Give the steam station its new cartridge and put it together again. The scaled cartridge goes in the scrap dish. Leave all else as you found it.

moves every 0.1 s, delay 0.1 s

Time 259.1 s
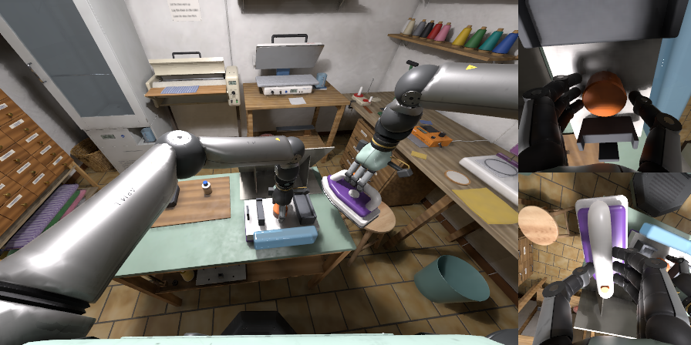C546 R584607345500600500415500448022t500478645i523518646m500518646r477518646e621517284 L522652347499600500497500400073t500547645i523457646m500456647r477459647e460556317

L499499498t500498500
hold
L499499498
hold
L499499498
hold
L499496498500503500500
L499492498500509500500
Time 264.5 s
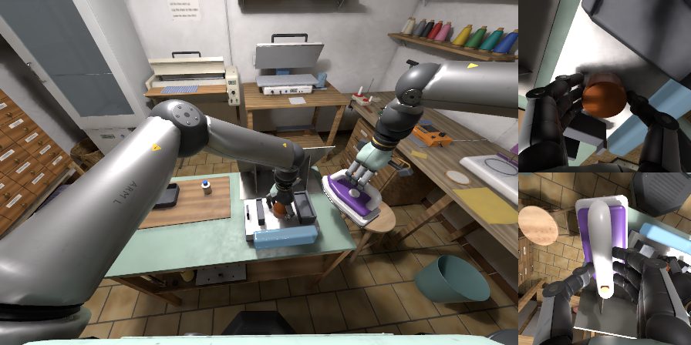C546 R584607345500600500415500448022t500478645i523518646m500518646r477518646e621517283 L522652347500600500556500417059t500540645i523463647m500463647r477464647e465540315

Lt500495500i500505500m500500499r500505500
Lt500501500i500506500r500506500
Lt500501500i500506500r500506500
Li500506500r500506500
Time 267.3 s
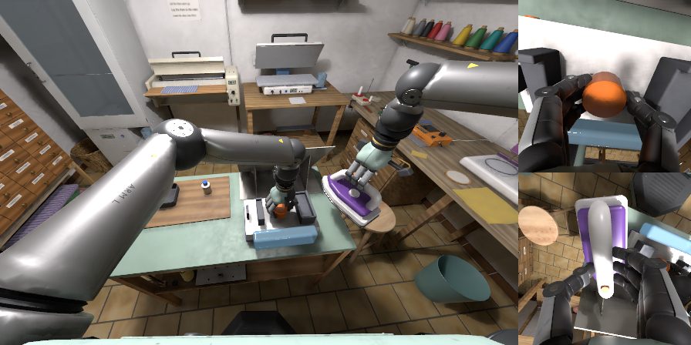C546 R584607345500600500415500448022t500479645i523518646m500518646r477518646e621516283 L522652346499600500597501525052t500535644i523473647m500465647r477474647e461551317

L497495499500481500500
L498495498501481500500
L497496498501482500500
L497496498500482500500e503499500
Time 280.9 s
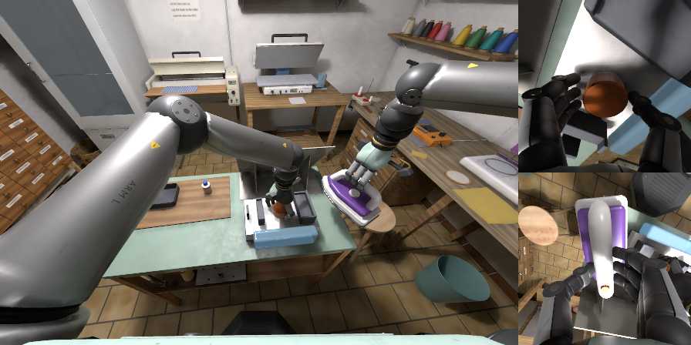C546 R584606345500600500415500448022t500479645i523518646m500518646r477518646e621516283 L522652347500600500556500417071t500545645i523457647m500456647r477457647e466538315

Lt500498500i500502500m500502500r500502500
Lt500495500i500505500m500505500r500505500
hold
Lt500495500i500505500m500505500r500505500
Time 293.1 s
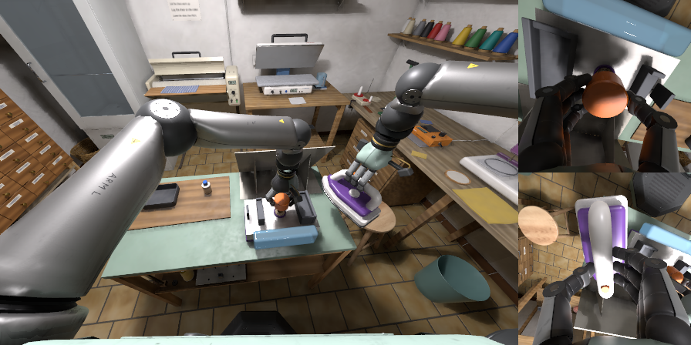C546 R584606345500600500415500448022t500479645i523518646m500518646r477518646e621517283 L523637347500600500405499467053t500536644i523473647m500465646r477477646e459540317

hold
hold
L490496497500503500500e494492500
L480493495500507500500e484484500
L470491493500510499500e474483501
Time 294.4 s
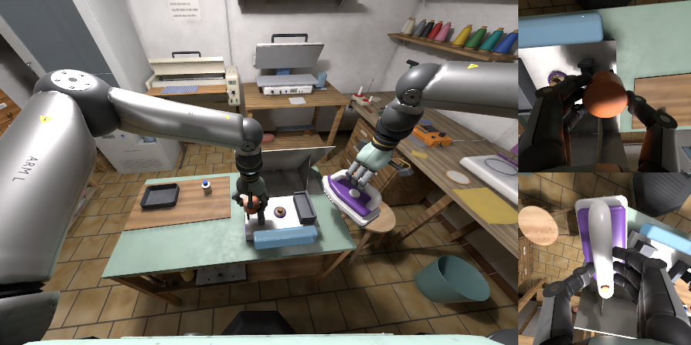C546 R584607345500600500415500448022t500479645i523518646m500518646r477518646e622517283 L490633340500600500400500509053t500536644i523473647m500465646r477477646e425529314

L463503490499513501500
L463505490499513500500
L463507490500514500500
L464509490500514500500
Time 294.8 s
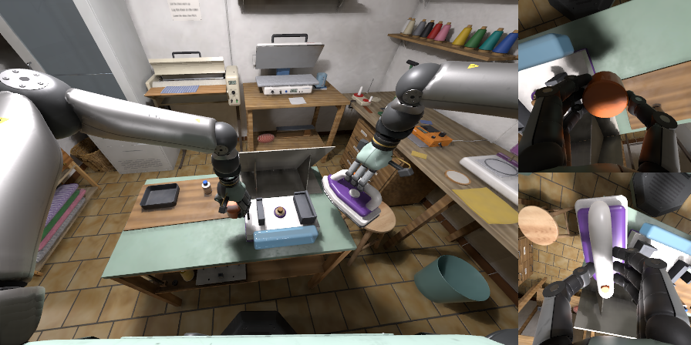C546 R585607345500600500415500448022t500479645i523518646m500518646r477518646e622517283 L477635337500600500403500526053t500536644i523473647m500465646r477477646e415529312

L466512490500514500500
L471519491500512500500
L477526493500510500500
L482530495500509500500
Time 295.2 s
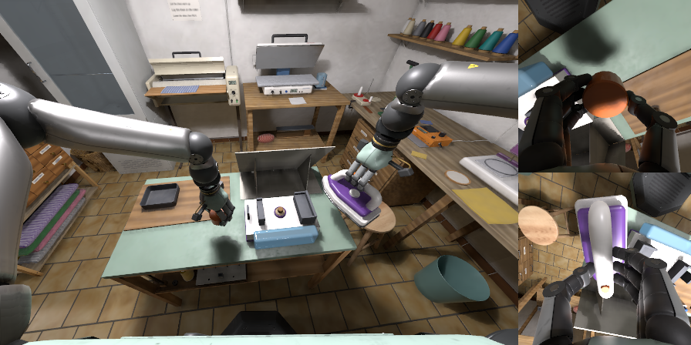C546 R585606345500600500415500448022t500479645i523518646m500518646r477518646e622517284 L462643333500600500412500547053t500536644i523473647m500465646r477477646e403533307

L485534496500507500500
L490534497501505500500e496527503
L494533497501503500500e497535503
L497531498
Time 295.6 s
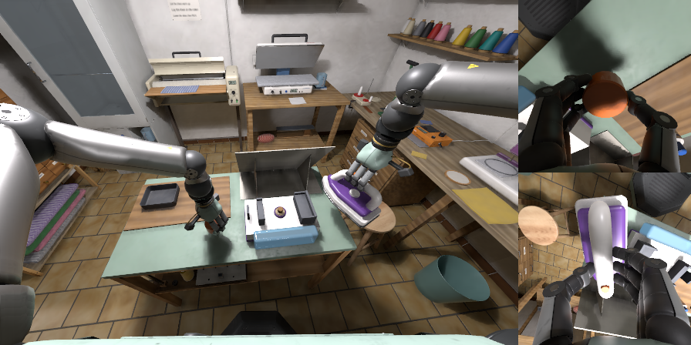C546 R585607345500600500415500448022t500479645i523518646m500518646r477518646e622517283 L457656332500600500416500555053t500536644i523473647m500465646r477477646e401540308

L498527498500500500500
L499520498
L499514499e501516501
hold
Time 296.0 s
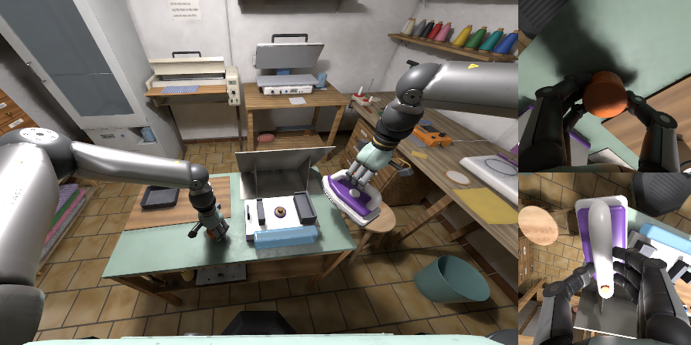C546 R585607345500600500415500448022t500479645i523518646m500518646r477518646e622517283 L456668331499600499417500556053t500536644i523473647m500465646r477477646e401551309

L499501498
hold
hold
hold
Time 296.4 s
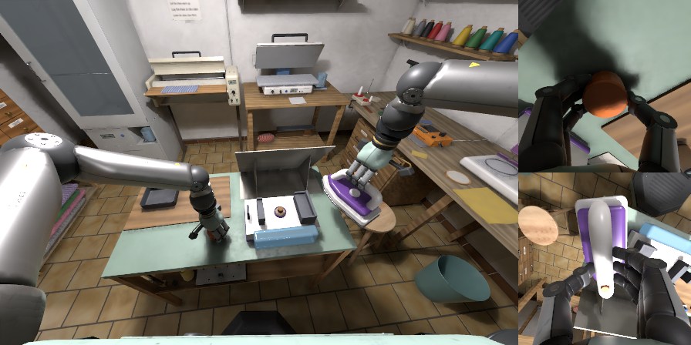C546 R585606345500600500415500448022t500479645i523518646m500518646r477518646e622517283 L456669331499600500417500556053t500536644i523473647m500465646r477477646e401553309

hold
L499500499
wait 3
Lt500483497i500510498m500509499r500508498
Lt500499500i500501500m500501500r500501500
Lt500501500i500499500m500499500r500499500
hold
Lt500500499i500499500m500499500r500499500
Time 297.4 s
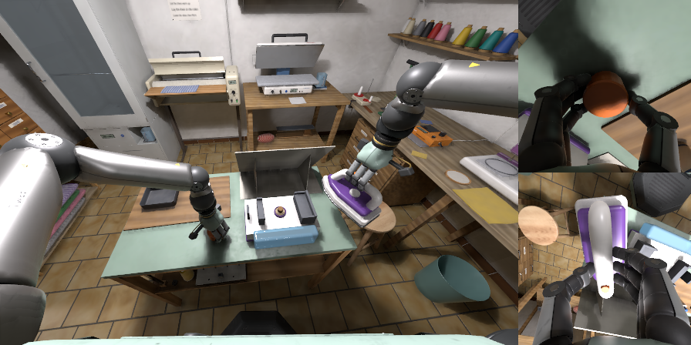C546 R585606345500600500415500448022t500479645i523518646m500518646r477518646e622517283 L456669331499600500417500556057t500539645i523472647m500464647r477476647e401553309

Li500499500m500499500r500499500
Lt500504500i500495500m500495500r500495500
Lt500509500i500487499m500492500r500486500
Lt500511501i500482499m500491500r500479499
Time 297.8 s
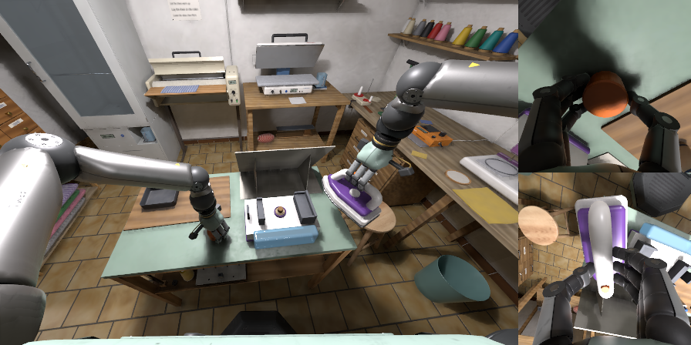C546 R585606345500600500415500448022t500479645i523518646m500518646r477518646e622517283 L456669331499600500417500556061t500540644i523469647m500461647r477473647e401553309

Lt500507501i500488500m500494500r500484500
Lt500502500i500495500m500498500r500492500
Lt500499500m500501500
Lt500497500i500501500
hold
Lm500501500
hold
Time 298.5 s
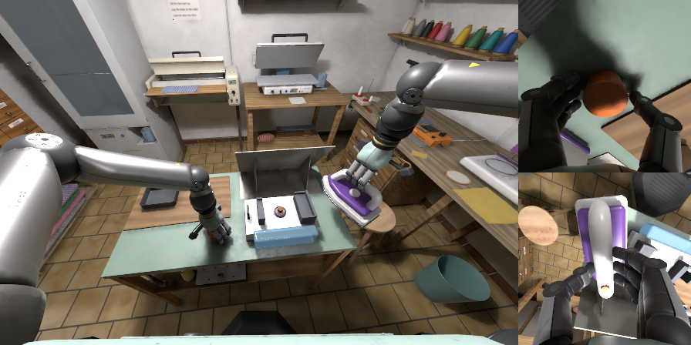C546 R585606345500600500415500448022t500479645i523518646m500518646r477518646e622517283 L456669331499600500417500556072t500546645i523456647m500456647r477456647e401553309

hold
L499492499
L499483499
L499475499
L500472498
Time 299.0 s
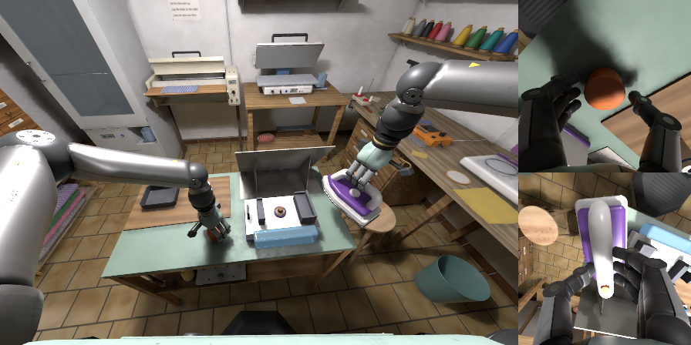C546 R585606345500600500415500448022t500479645i523518646m500518646r477518646e622517283 L456663331500600500417500555072t500546645i523456647m500456647r477456647e399549308

L501470499
L502471499500499500500
L504471499500496500500
L506472500500494500500e503484500
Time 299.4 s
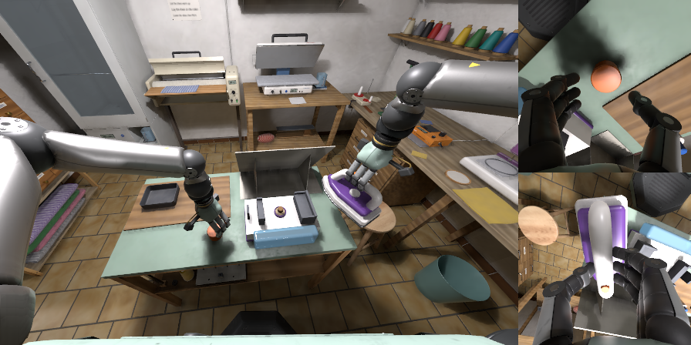C546 R585606345500600500415500448022t500479645i523518646m500518646r477518646e622517283 L457652332500600500416500554072t500546645i523456647m500456647r477456647e398544307

L508473501500494500500e505483501
L507478500500494500500
L506484500500494500500
L504488500500496500500
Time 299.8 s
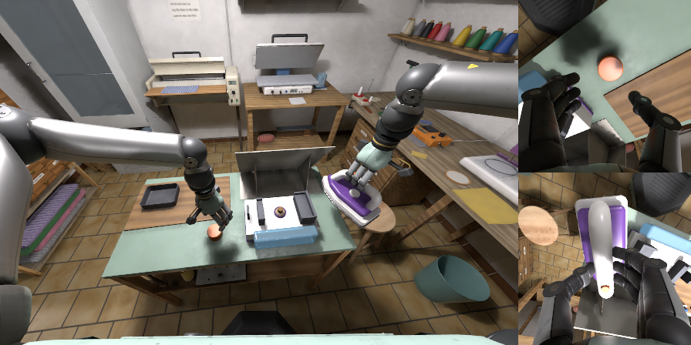C546 R585607345500600500415500448022t500479645i523518646m500518646r477518646e622517284 L460642332500600500411500546072t500546645i523456647m500456647r477456647e399538307

L501493499500498500500
hold
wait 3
Lt500501500i500497500m500499500r500497500
Lt500509502i500482500m500492501r500487500
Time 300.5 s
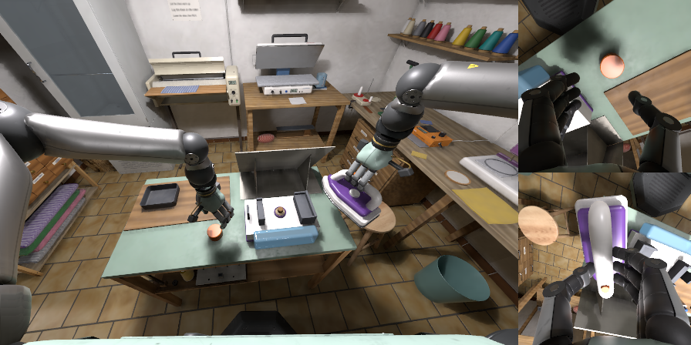C546 R585607345500600500415500448022t500479645i523518646m500518646r477518646e622517284 L461640332499600500410499544072t500546645i523456647m500456647r477456647e400537307

Lt500520503i500466497m500481502r500465497
Lt500523501i500459492m500474500r500455490
Lt500521499i500465488m500478499r500460486
Lt500512498i500478489m500487498r500478489
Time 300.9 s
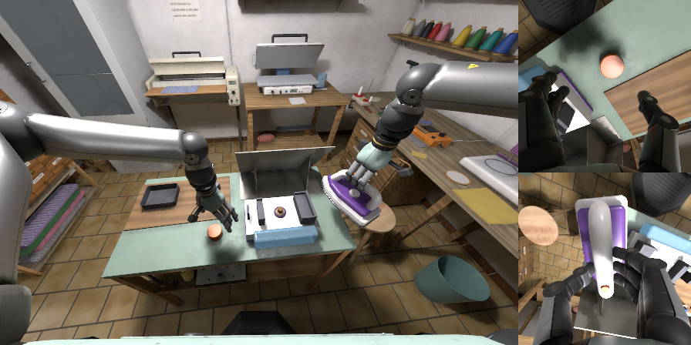C546 R585607345500600500415500448022t500479645i523518646m500518646r477518646e622517283 L461640332499600500410500544112t500564648i523419643m500435648r477418643e400537307

Lt500509498i500487491r500488492
Li500490492r500491493
hold
L502498499500497500500t500497499i500495496m500503499
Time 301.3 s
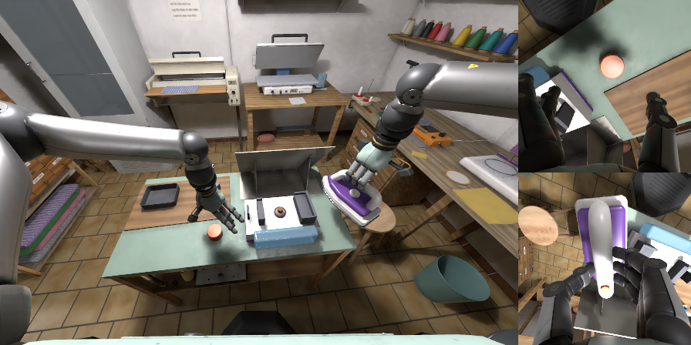C546 R585607345500600500415500448022t500479645i523518646m500518646r477518646e622517283 L461640332499600500410500544126t500575645i523400631m500426647r477399630e400537307

L506496501500493500500t500493500m500507500
L512494502500489500500t500490500m500509500
L516493502500484500500t500490500m500510500
L518492503500482500500t500491499m500511499
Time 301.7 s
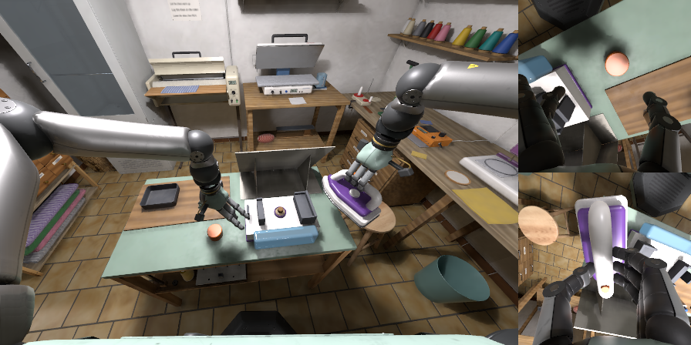C546 R585607345500600500415500448022t500479645i523518646m500518646r477518646e622517284 L465639333499600500405500532115t500567646i523397629m500434647r477397629e402537308

L520492503500482499500t500492499m500511499
L519493503500482500500t500494500m500511500e520496508
L519493503501482500500t500494500m500510500e523489507
L520493503501481500500t500494500m500511501e522490506
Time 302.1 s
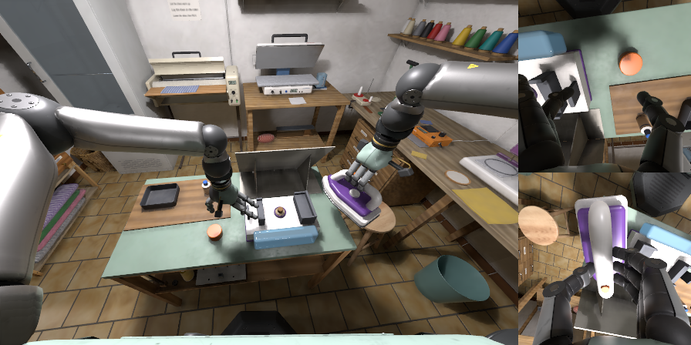C546 R585607345500600500415500448022t500479645i523518646m500518646r477518646e622517283 L474636335499600499400499504093t500559645i523397629m500448646r477397629e409536311

L520494502500482500500t500492499m500512500e520497506
L520494503500482500500t500491499m500512500
L519495503500482499500t500491500m500512500e520501506
L519497503500482499500t500491500m500511500e521494504
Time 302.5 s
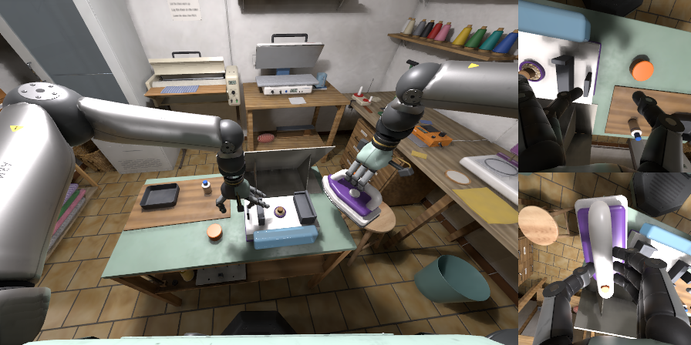C546 R584607345500600500415500448022t500479645i523518646m500518646r477518646e622517283 L484633338500600499404499473069t500550645i523397629m500463647r477397629e420533314

L519498504501482500500t500491500m500505500e523495504
L520498504501483500500t500491500m500505500e522503505
L522498504500482500500t500491500m500504500e521505505
L522499504500482500500t500490500
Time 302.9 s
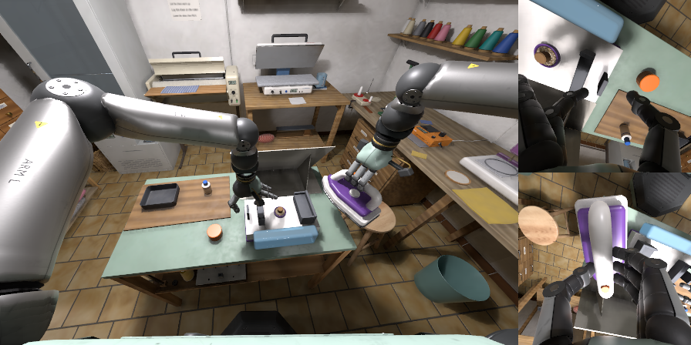C546 R584607345500600500415500448022t500479645i523518646m500518646r477518646e622517284 L492633340499600500413499451055t500541645i523397629m500469647r477397629e427532316

L522500504501482500500t500489500
L523500503501482499500t500493499i500501501m500513497r500502501e524505503
L523500504500482499500t500499500i500501500m500501500r500500499e526499501
L522500504500482500500t500498500m500498500r500499500e528499500
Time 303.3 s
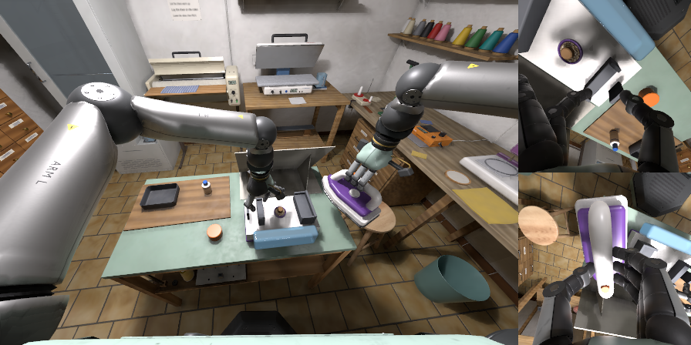C546 R584607345500600500415500448022t500479645i523518646m500518646r477518646e622517283 L504633342500600499432499427036t500532645i523398629m500478645r477399630e440534317

L523500505501482500500t500498500i500499499
L522501505501482500500i500496496
L521502504501482499500i500496496
L519502503500482499500
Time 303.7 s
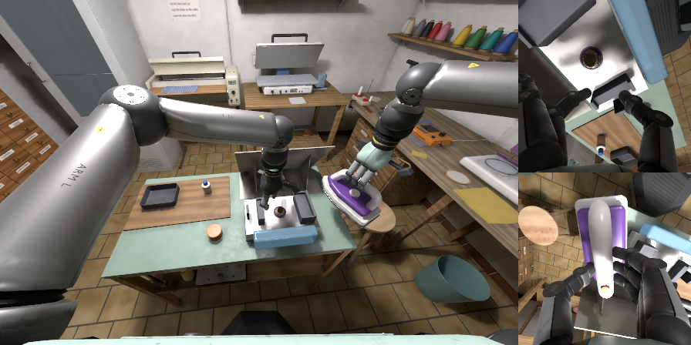C546 R584606345500600500415500448022t500479645i523518646m500518646r477518646e621517283 L514634345500600500455500411040t500530645i523400631m500472646r477397629e450537317

L517503503500482500500i500496497
L514508503501484500500
L510517501501487500500i500497497
L506520500500490500500
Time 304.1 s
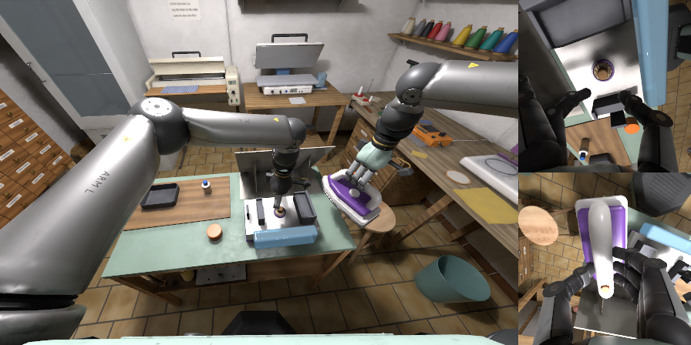C546 R584606345500600500415500448022t500479645i523518646m500518646r477518646e621517284 L521638347499600500478500402040t500530645i523397629m500472646r477397629e457542317

L503517500500493500500
L500511499501496499500
L499504498
hold
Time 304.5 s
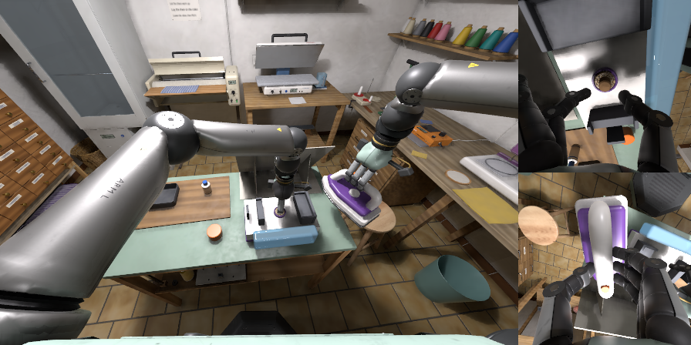C546 R584606345500600500415500448022t500479645i523518646m500518646r477518646e621517283 L522644347500600500485500401040t500530645i523397629m500472646r477397629e459546317

hold
hold
L499502499t500497500m500503500
L499506499t500494499i500502502m500509498r500501501e508502498
L499510498t500499500i500500501m500501500r500500501
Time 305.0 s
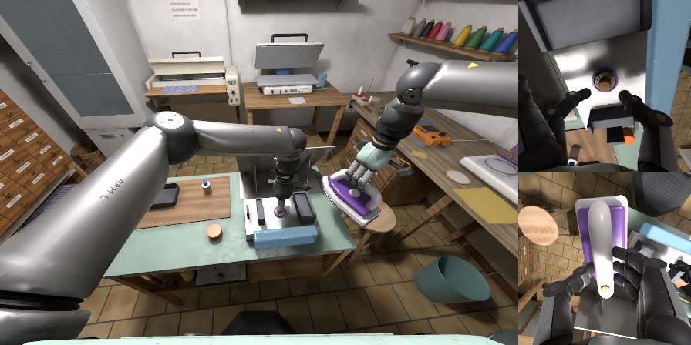C546 R584606345500600500415500448022t500479645i523518646m500518646r477518646e621517284 L522645347500600500485500401038t500529645i523397629m500473646r477397629e459547317

L499511498500500500500t500498500m500503500
L498511498m500498501
L499509499t500500501
L499507499i500499499r500499499
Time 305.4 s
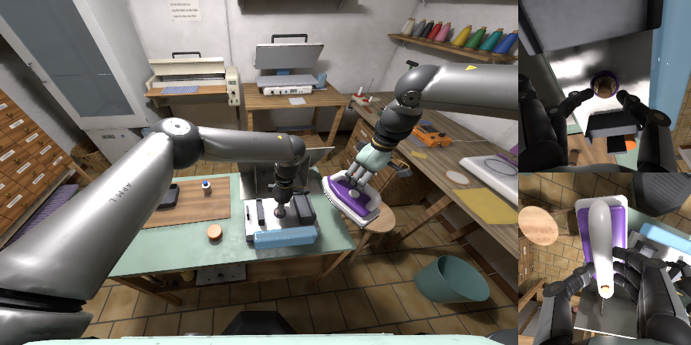C546 R584607345500600500415500448022t500479645i523518646m500518646r477518646e621517284 L522651347500600500484500401033t500527645i523398630m500476646r477399630e461551317

L499504498r500498498
L499501498
Lm500499500
hold
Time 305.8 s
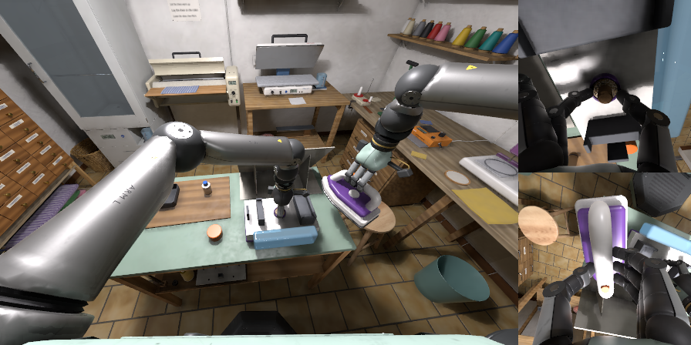C546 R584607345500600500415500448022t500479645i523518646m500518646r477518646e621517284 L522653347500600500484500401035t500527645i523399630m500475646r477399631e461552317

hold
Lr500497497
hold
L498499498
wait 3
Lt500495499m500503500r500498498
Lt500494499m500505500
hold
Lt500495500m500499500
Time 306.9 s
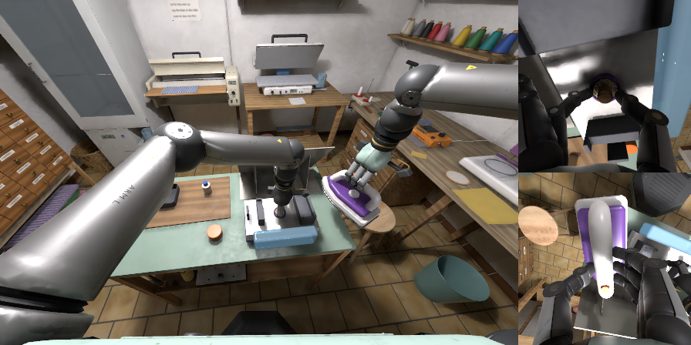C546 R584607345500600500415500448022t500479645i523518646m500518646r477518646e621517284 L522653347500600500485500401029t500523645i523399630m500476647r477400631e461552317

Lt500496500m500499500
Lt500495498i500499499m500510497r500498498
Lt500496498i500501500r500499499
Li500501501r500500499
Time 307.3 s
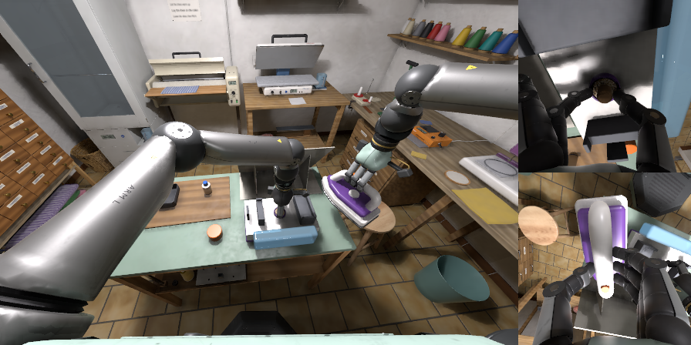C546 R584607345500600500415500448022t500479645i523518646m500518646r477518646e621517284 L522653347500600500485500401029t500522645i523399631m500475647r477400632e461552317

hold
Li500499499r500499499
hold
L499498498t500496499m500509498r500498498
L499497498t500500499i500498498m500505499r500497498
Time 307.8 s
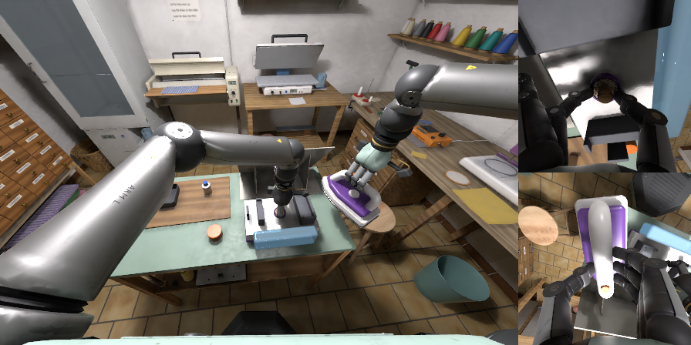C546 R584607345500600500415500448022t500479645i523518646m500518646r477518646e621517284 L522653347500600500485500401029t500522645i523401632m500476647r477404635e461552317

L499497497t500504500i500497497m500500499
Lt500507501m500495501
L499498499i500498498r500496497
Lr500496497
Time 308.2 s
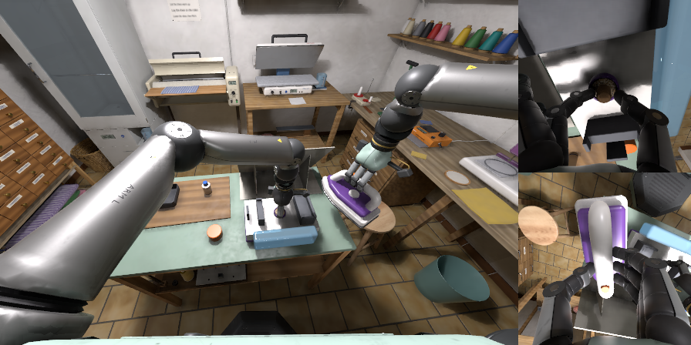C546 R584607345500600500415500448022t500479645i523518646m500518646r477518646e621517284 L522652347500600500484500401029t500524644i523399630m500478646r477403634e460551317

Lr500496497
Lr500496497
hold
Lt500496500m500504500
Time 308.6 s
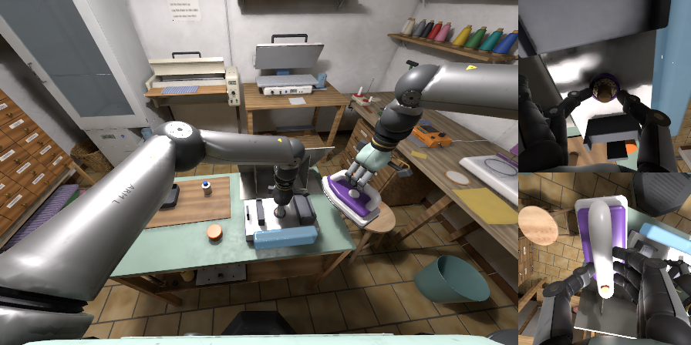C546 R584607345500600500415500448022t500479645i523518646m500518646r477518646e621517284 L522652347500600500485500401035t500527645i523398629m500474647r477399630e461551317

Lt500495500m500506500
Lt500495500
Lt500495500m500506500
Lt500495500m500506500
Lt500495500m500506500
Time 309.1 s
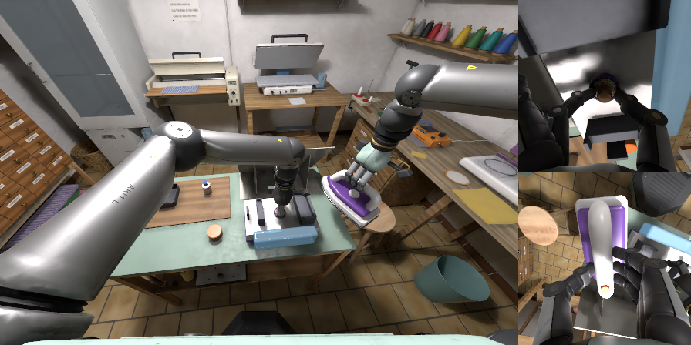C546 R584607345500600500415500448022t500479645i523518646m500518646r477518646e621517284 L522652347500600500485500401023t500522645i523398629m500481647r477399631e461551317

Lt500495500m500500499
Lt500495498i500500501m500510496
Lt500495498i500503502r500501500
Rt500530485i500482493 Lt500494497i500504503m500512496r500501501
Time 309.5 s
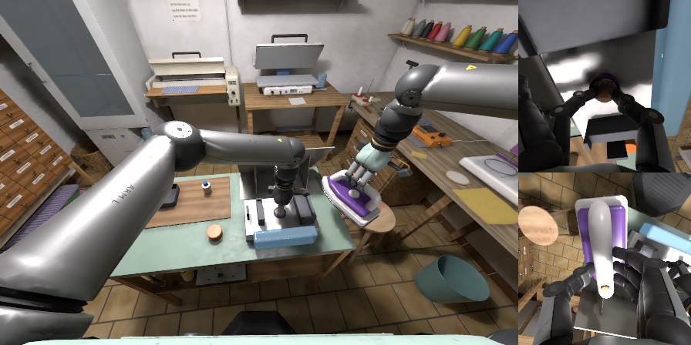C546 R584607345500600500415500448022t500479645i523518646m500518646r477518646e621517284 L522652347500600500485500401019t500519645i523397629m500482647r477399631e461551317

Li500505504m500512496r500501501
Lt500492497m500513496r500501500
Lm500514495
Lt500491497i500503503m500515495r500501501
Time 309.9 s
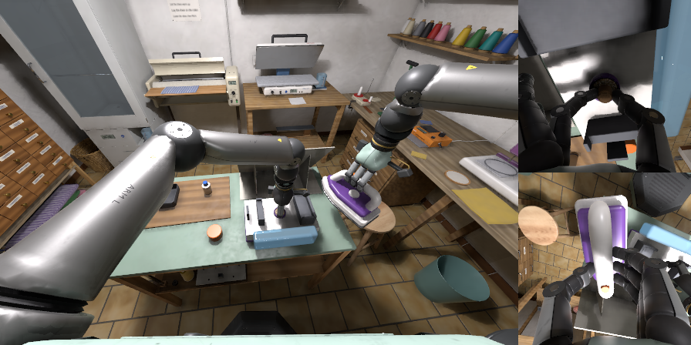C546 R584607345500600500415500448022t500479645i523518646m500518646r477518646e621517284 L522652347500600500485500401017t500519644i523403633m500484646r477403634e461551317

Lt500490496i500504503m500516494r500504503
Lt500489496i500505504m500517493r500505504
Lt500488496m500518493r500503502
Lt500487495i500503502m500519492r500503502
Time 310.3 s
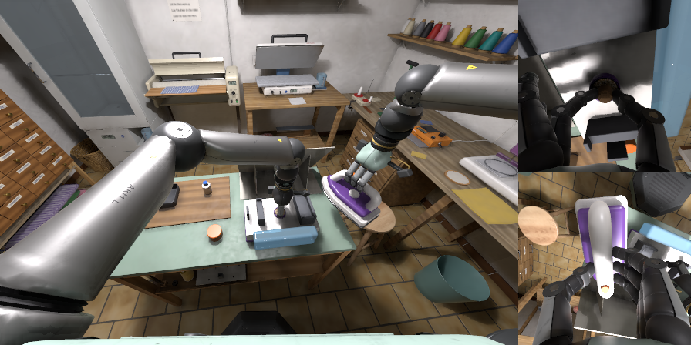C546 R584607345500600500415500448022t500479645i523518646m500518646r477518646e621517284 L522652347500600500485500401016t500519644i523406636m500485646r477406636e461551317

Lm500520491r500503502
L498498498t500486494i500502501m500522490r500503502
L498497498
L499496499t500484494i500502501m500524489r500503502
L499496499t500484493i500502501m500525488
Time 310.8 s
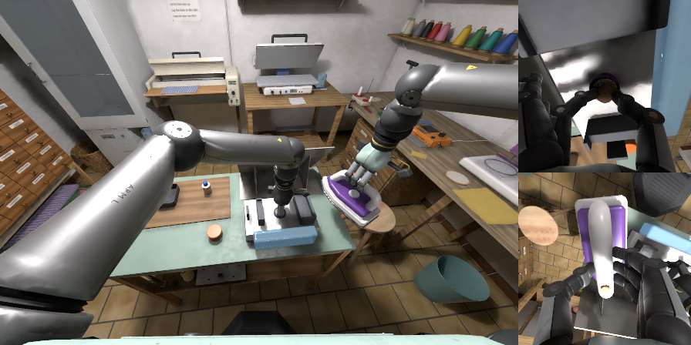C546 R584607345500600500415500448022t500479645i523518646m500518646r477518646e621517283 L522652347500600500485500401016t500518644i523410638m500485646r477409638e460551317

Lt500483493i500502501m500526487r500503502
Lt500482493i500502501m500527487
Lt500482492i500502501m500528486r500502501
Lt500481492i500502501m500530485r500502501
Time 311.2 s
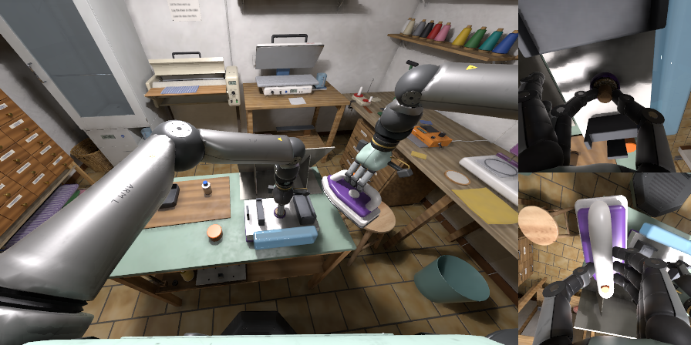C546 R584607345500600500415500448022t500479645i523518646m500518646r477518646e621517284 L522651347500600500485500401015t500518644i523413640m500485646r477413641e461551317

hold
L499497498t500480491i500502502m500532483r500502501
L499496498t500479490i500502502m500533482r500502501
L498496498
L498496498t500477489i500503501m500534480r500502501
L498495498m500535480r500502501
